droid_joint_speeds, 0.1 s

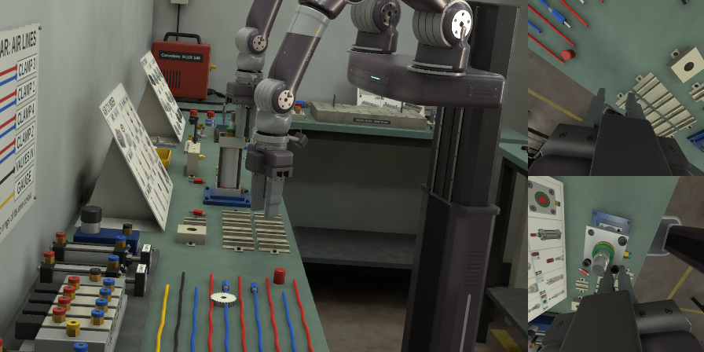R joints -17 32 39 88 0 20 95, 419 -78 184, 0 0 -100, -98 -21 0, 12. L joints 20 56 29 70 0 25 -1, 473 339 110, 0 0 -100, 34 -94 0, 39. Torso joints 925. Base. Camera 930 1868 543, -27 -93 -22, -96 26 9

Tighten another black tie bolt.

[0.00, 0.04, -0.02, -0.06, 0.01, 0.02, 1.74, 1.00, 0.00, 0.00, 0.00, 0.00, 0.00, 0.00, -0.01, 0.59, 0.000, 0.000, 0.000, 0.00]
